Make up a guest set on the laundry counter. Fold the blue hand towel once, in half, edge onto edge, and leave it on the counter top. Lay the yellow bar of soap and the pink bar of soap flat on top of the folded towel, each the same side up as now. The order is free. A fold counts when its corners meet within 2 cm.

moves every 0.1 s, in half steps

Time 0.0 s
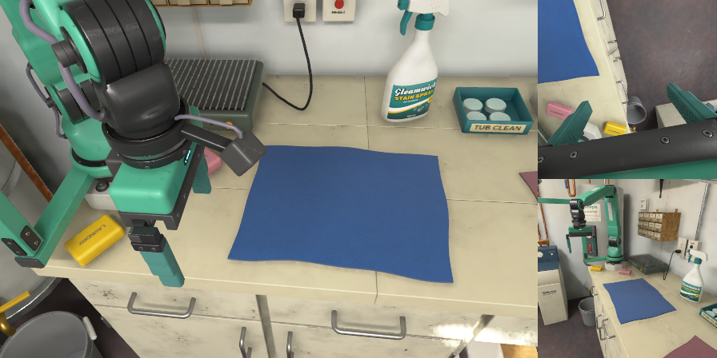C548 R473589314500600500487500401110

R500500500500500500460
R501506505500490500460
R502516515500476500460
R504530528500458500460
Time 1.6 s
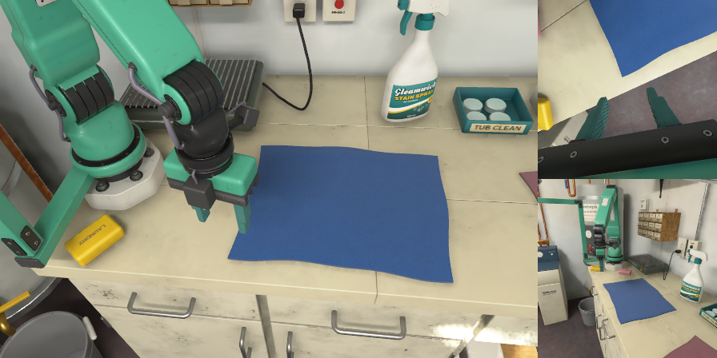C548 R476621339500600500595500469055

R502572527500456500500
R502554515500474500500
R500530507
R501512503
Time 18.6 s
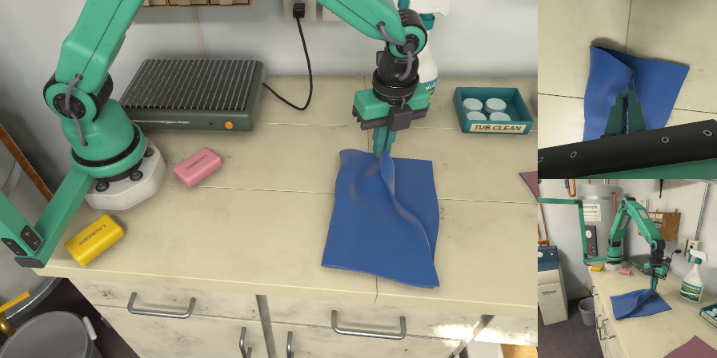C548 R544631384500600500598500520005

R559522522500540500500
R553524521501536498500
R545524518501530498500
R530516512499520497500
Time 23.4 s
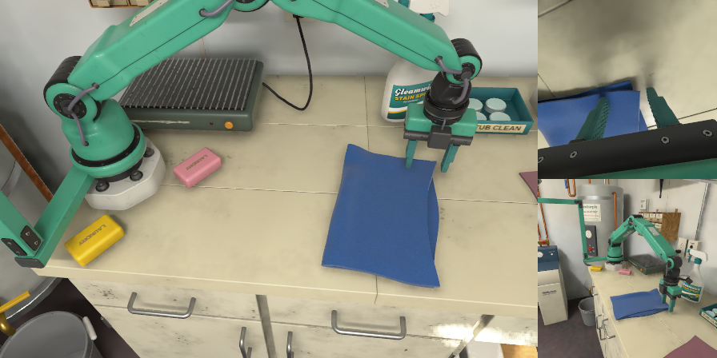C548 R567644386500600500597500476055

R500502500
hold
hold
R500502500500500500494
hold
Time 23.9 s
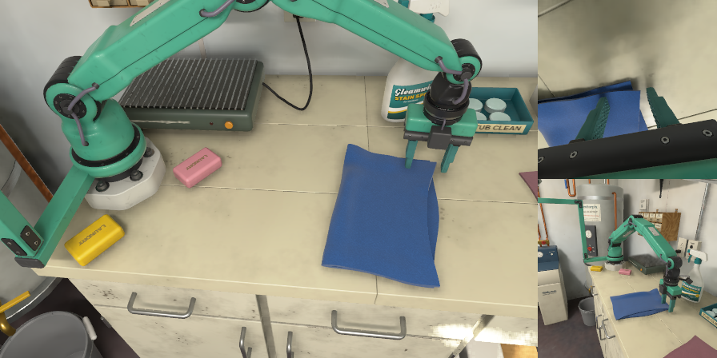C548 R567645386500600500597500476049

hold
R500500500500500500494
hold
R500500500500500500494
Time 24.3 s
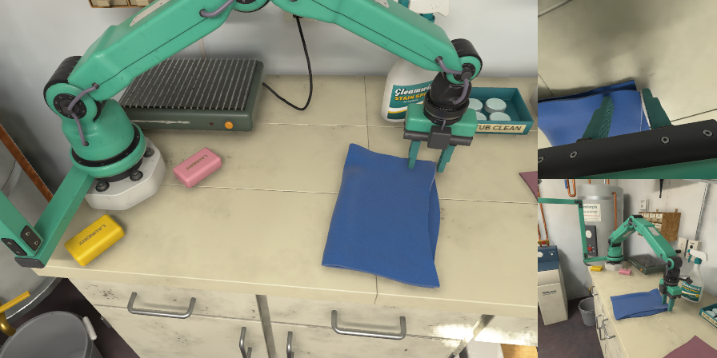C548 R567645386500600500597500476038

hold
R502502501500500500494
hold
R500502500500500500494
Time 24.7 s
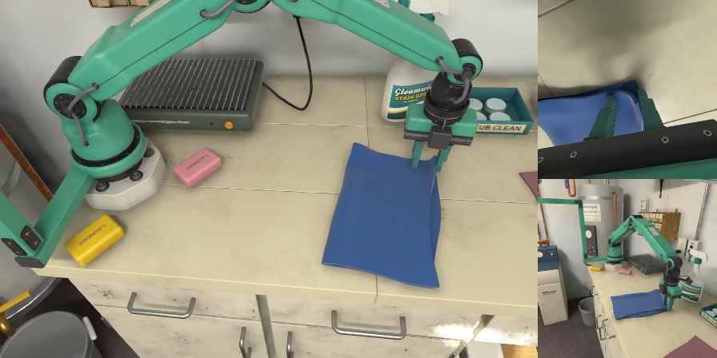C548 R567645386500600500597500476026

hold
R500502500500500500494
hold
R500502500500500500494
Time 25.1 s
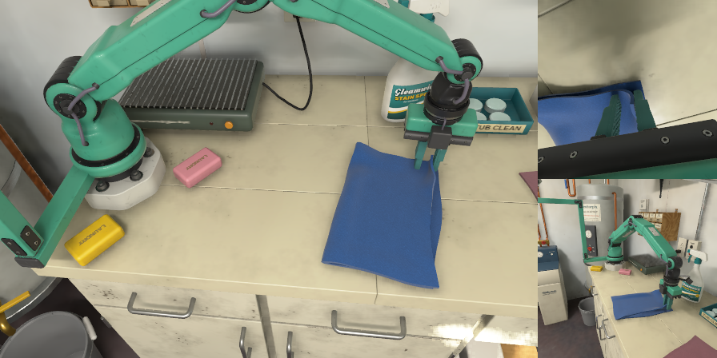C548 R567645386500600500597500476020

hold
R500502500500500500495
hold
R500502500500500500496
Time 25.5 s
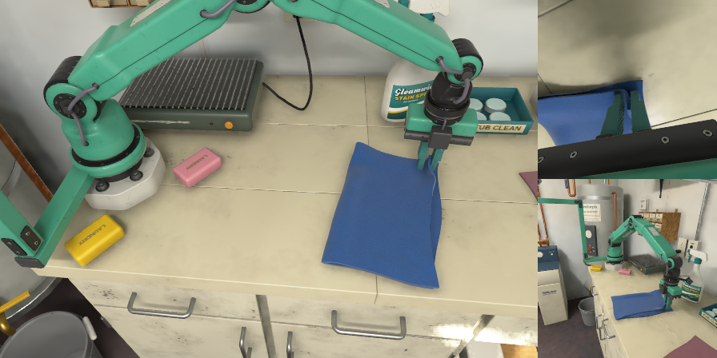C548 R567645386500600500597500476009

hold
R500502500500500500497
hold
hold
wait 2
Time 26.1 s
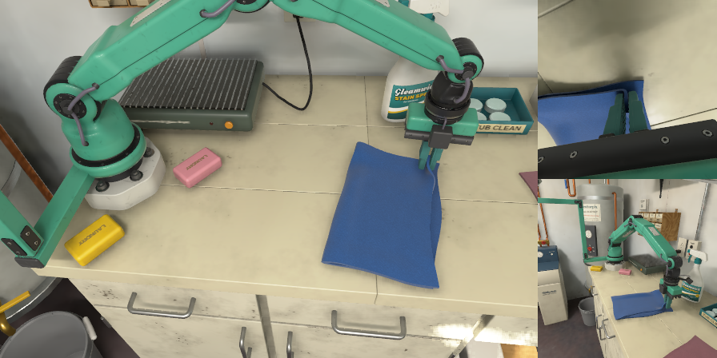C548 R567644386499600500597500476007

R499486502
R499466502
R499438506501500498497
R501426510501502498500
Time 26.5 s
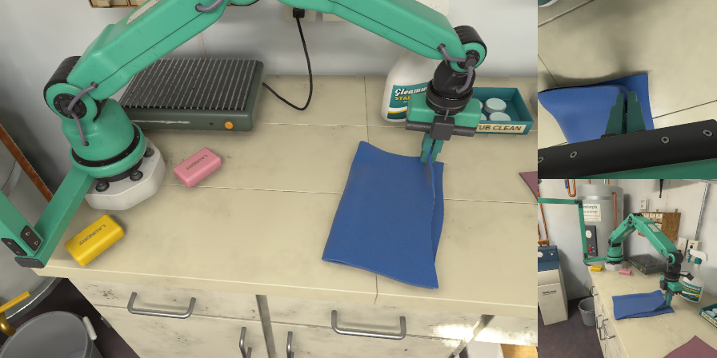C548 R567638386500600500597500475003

R500456516
R498496518500504500500
R499516513500502500504
R500514507500502500500
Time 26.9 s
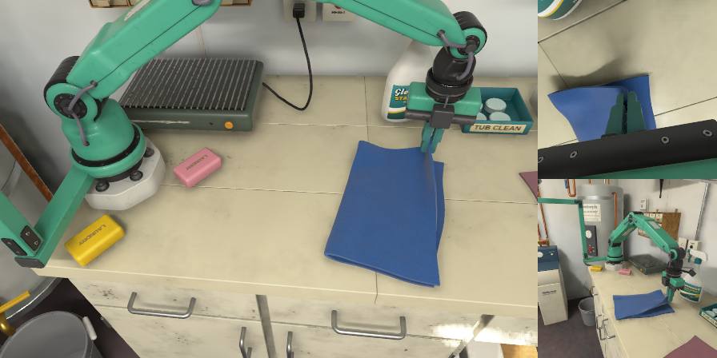C548 R567636389500600500597500474003

hold
hold
hold
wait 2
R505514503
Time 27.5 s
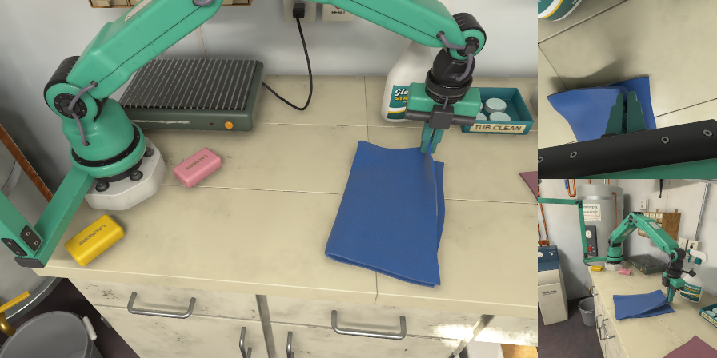C548 R567636389500600500596500474004

R511530505
R511540505
R510538504
R505526503
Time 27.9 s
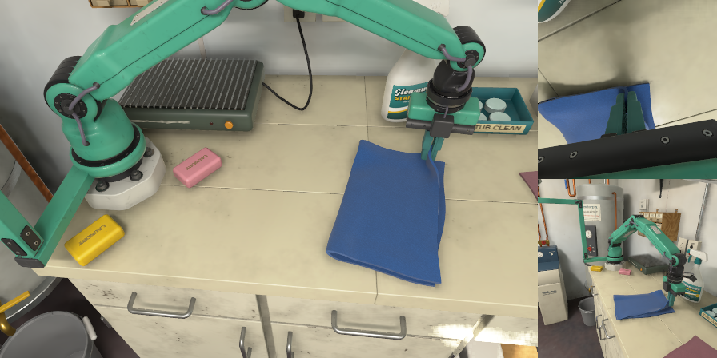C548 R568641389500600500596500474004

hold
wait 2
R500500500
hold
hold
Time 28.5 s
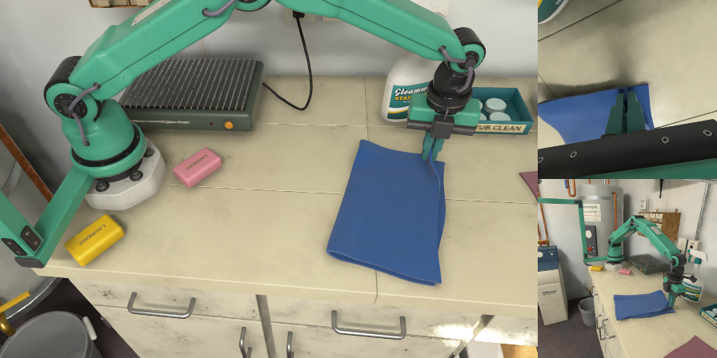C548 R569642390500600500596500474004

hold
R500500500
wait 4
R500502500500500500529
hold
hold
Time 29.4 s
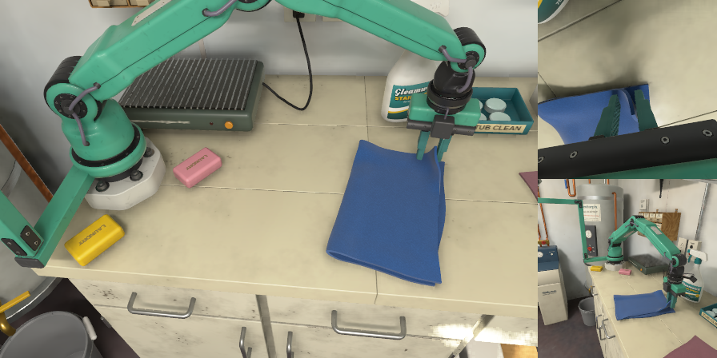C548 R569642390500600500596500474023

hold
R508500498
R525502494
R542502488
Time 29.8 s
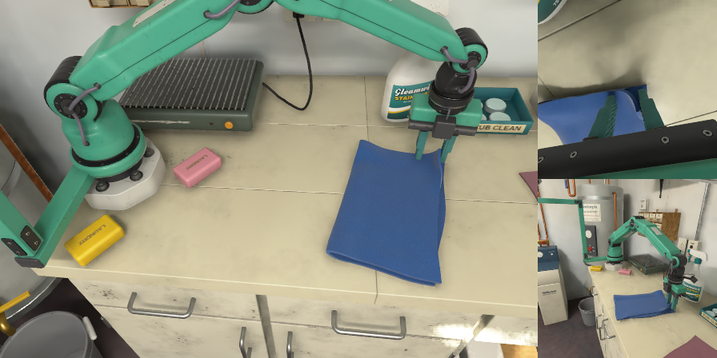C548 R570642389500600500596500474033

R557500483
R563494482
R560478483499500497500
R551462486
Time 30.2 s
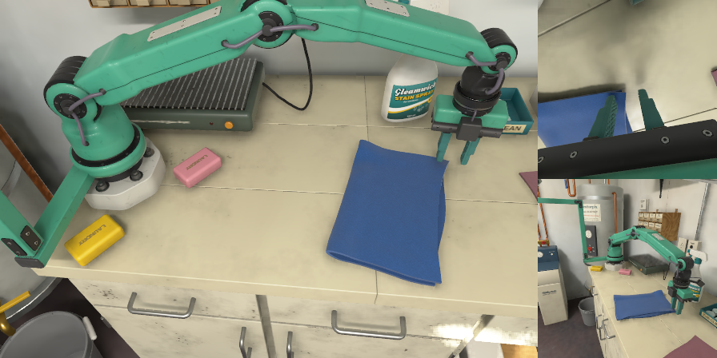C548 R580641387500600500596500474033

R529442492
R505432499500500500500
R495444501
R495468501501500503500
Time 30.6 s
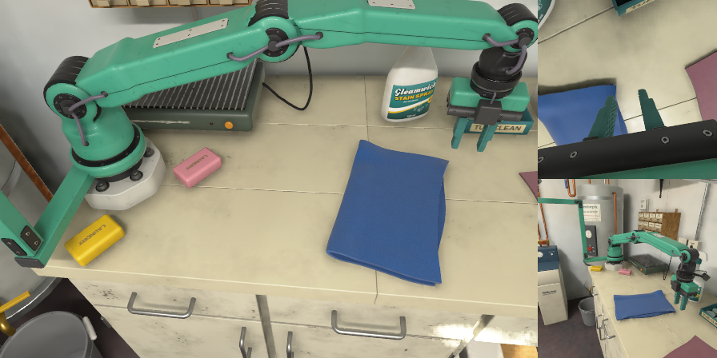C548 R583631386501600500596499474033

hold
hold
hold
hold
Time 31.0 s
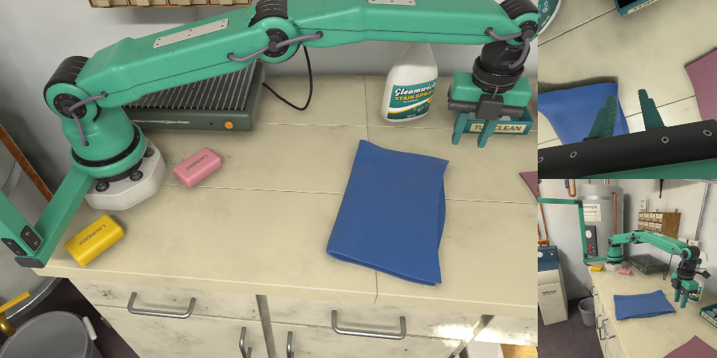C548 R583630386500600500596500474033

R482498498499506502494
R462494498501512503500
R447490495500516504500
R430490495499522506494
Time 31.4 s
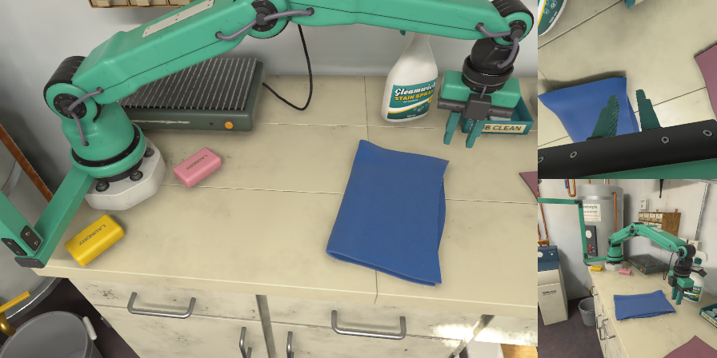C548 R578629386498600500595501469027

R415490493499526509500
R401488493499532509494
R383486492498536511500
R369484492497540512495
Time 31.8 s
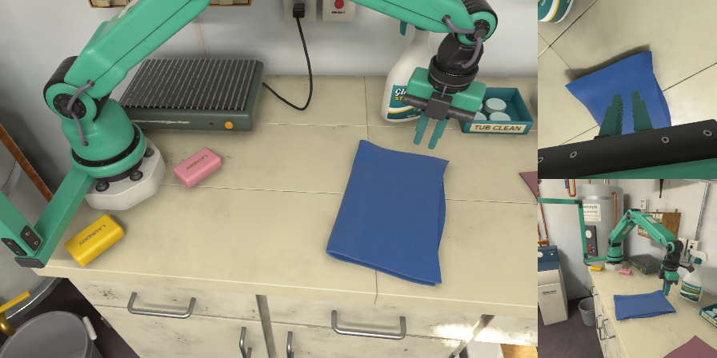C548 R562627384494600500588505452015

R360484492498544515500
R358484495497546517497
R357484497495546516500
R355486500494546517497
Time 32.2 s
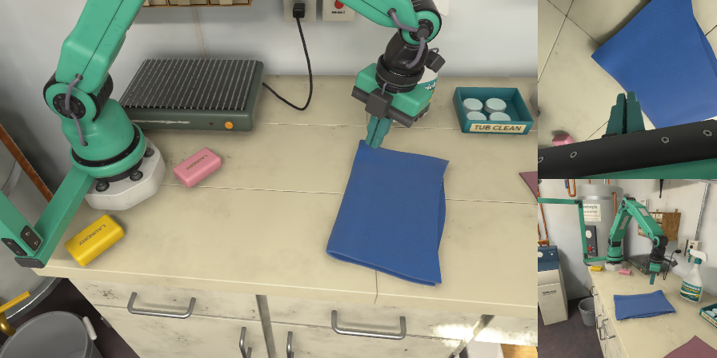C548 R536624383485599501570511429000

R355488503494546517500
R355490507492546516500
R356492510491544518500
R357494516491542518500
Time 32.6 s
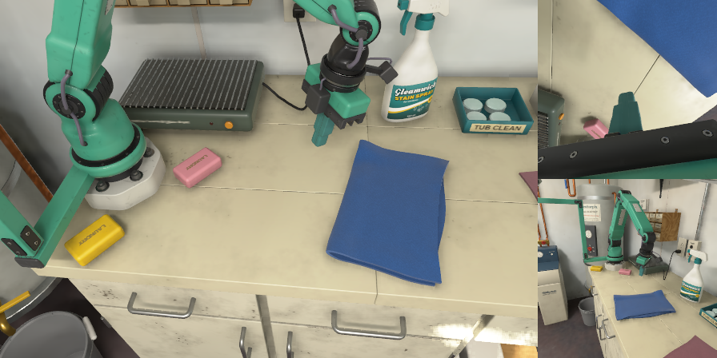C548 R511623384477597502547513413000

R358496518490542517500
R359498524487540518500
R359500527487538518500
R360502529487534518500
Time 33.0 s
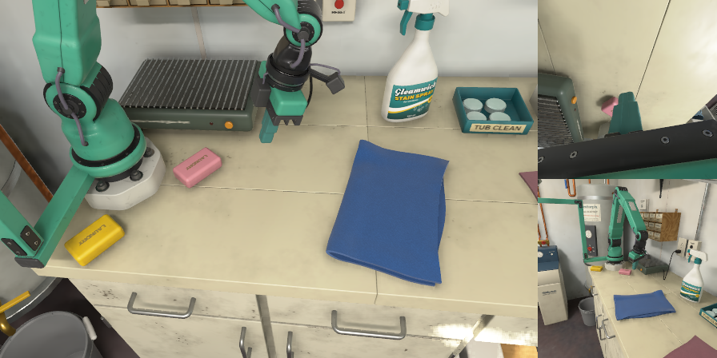C548 R487622388468595501525509404000

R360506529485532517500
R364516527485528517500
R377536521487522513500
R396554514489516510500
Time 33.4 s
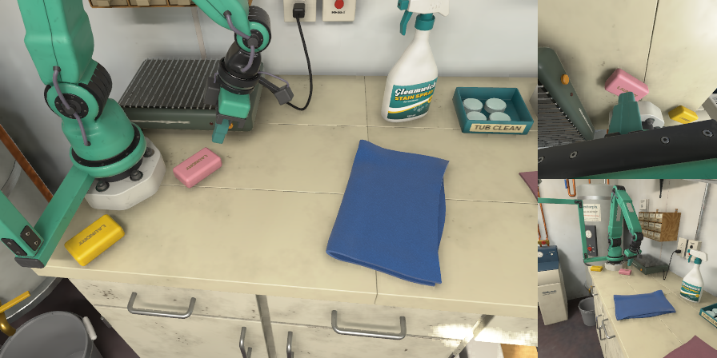C548 R465626392461592498509502400000

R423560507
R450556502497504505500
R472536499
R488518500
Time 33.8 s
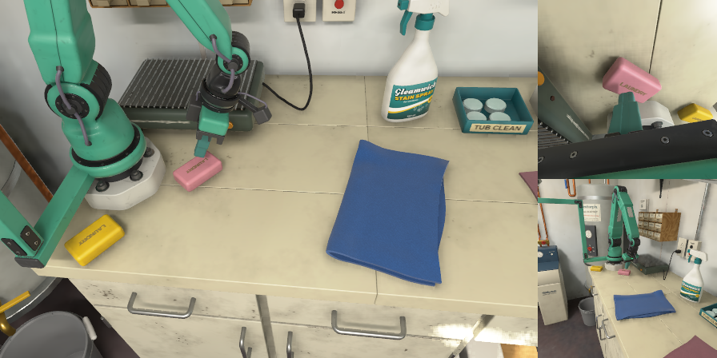C548 R456635392458591498506500400000

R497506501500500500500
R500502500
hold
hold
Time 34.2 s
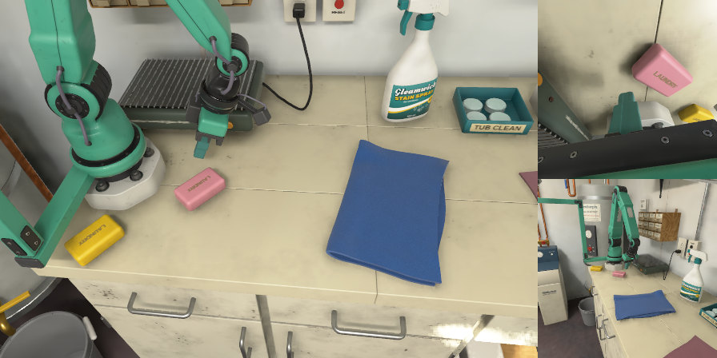C548 R456635392458591498506500400000

hold
R501500494501506498500
R502498485499512497500
R505498473500520496500
R507498462499526495500
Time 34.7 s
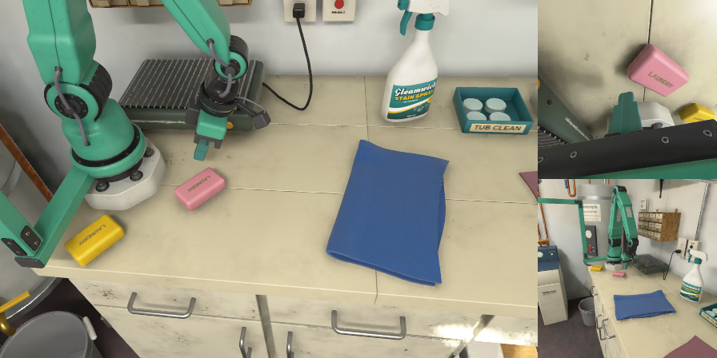C548 R457635390460591500500500400000

R509498454500530493500
R511498448498534492500
R508504449498534492500
R505512456498530492500
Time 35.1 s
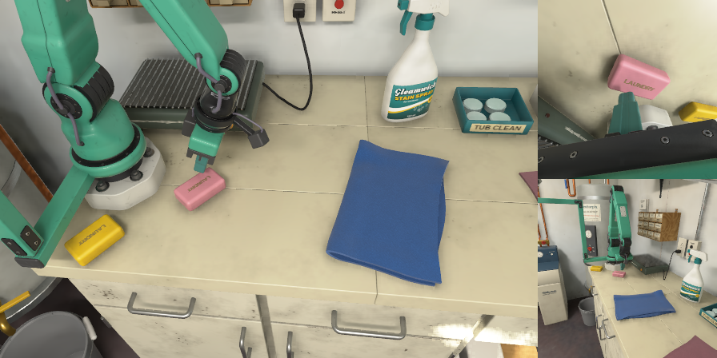C548 R458635381464593507481500402000

R498524473
R494528491
R495522501
hold
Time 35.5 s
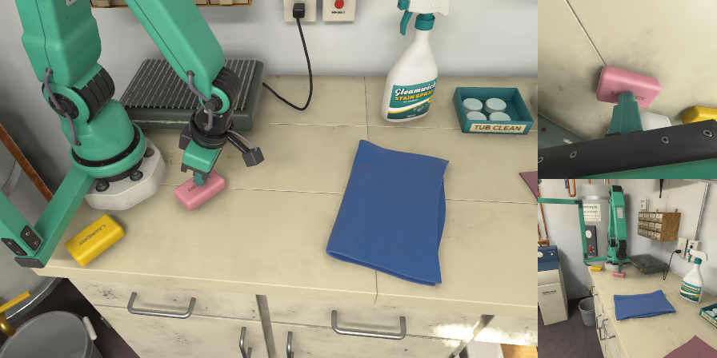C548 R457639378467594509474500404000

R499504502
hold
R500504500500502500500
hold
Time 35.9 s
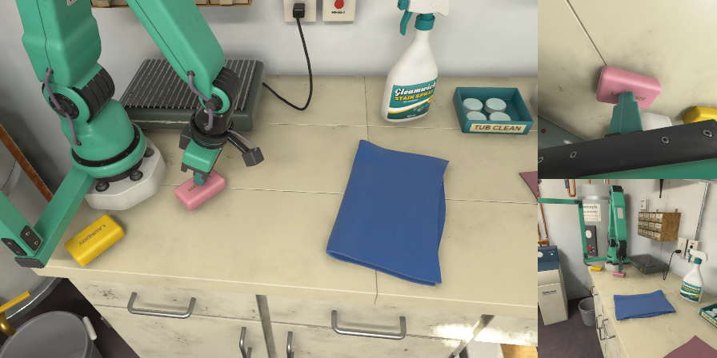C548 R458639378467594509473500404000

R498504499500500500500
R503504499499498497500
R512504500498496492500
R527506502497494486500
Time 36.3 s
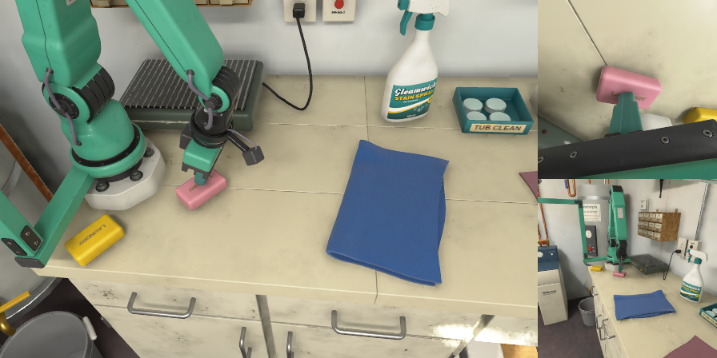C548 R459639378469595508474500403000

R542508504494490480500
R555510506493488473500
R569510507493488465500
R576510506492486463500
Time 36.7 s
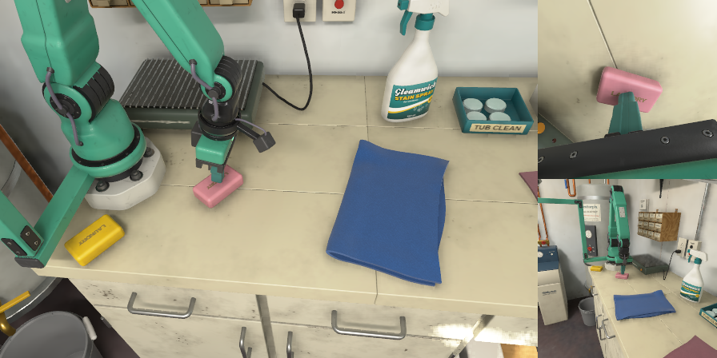C548 R466639380481598504479500402000

R579508509494488464500
R573506507496488472500
R566504507497492482500
R551502505499494490500
